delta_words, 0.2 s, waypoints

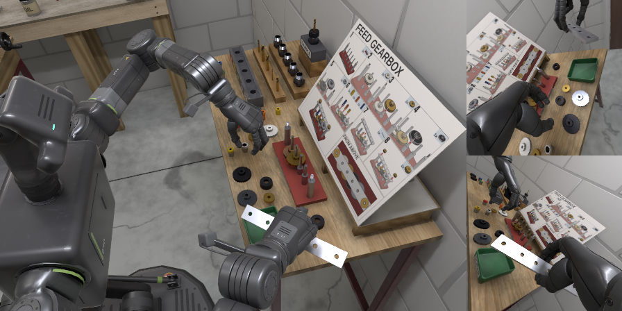R 53 644 352, 20 93 31, 51 -37 77, 26, tips 15 25 124, 24 66 125, 6 67 124, -10 43 56, -22 42 51. L -31 661 621, 0 100 0, -89 0 45, 30, tips 15 -24 124, 24 -69 126, 6 -69 125, -10 -40 66, -21 -39 59. Base. Camera 782, -8 74 66, 99 10 0

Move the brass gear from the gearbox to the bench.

R right 1 tipaway 0 close 15t502525492i499488497m499489495r500500500l500500500 L right 43 up 4 away 5 tipaway 0 close 1t500499500i500500500m500500500r500500500l500500500 B500500500
